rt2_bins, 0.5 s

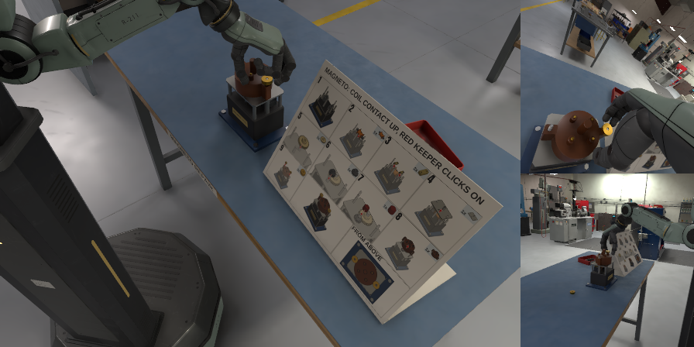R 266 -412 186, 0 0 -100, 26 -97 0, 54, tips 20 19 149, 30 91 149, 8 93 150, -13 48 80. Base. Camera -461 -545 738, 63 12 -77, 17 -99 -2

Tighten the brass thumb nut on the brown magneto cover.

0 141 140 128 128 128 128 135 128 128 128 128 128 128 128 128 128 128 128 128 128 128 128
